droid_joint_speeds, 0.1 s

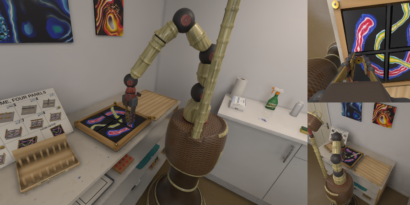R joints -32 2 38 109 0 31 -54, 403 233 958, 1 0 -100, 100 -7 1, 24. Torso joints 269. Base. Camera -106 883 1515, 41 -79 -45, -86 -51 10

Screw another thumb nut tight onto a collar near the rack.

[-0.23, 0.04, -0.01, -0.05, 0.07, 0.00, -1.18, 0.89, 0.000, 0.000, 0.000, 0.00]
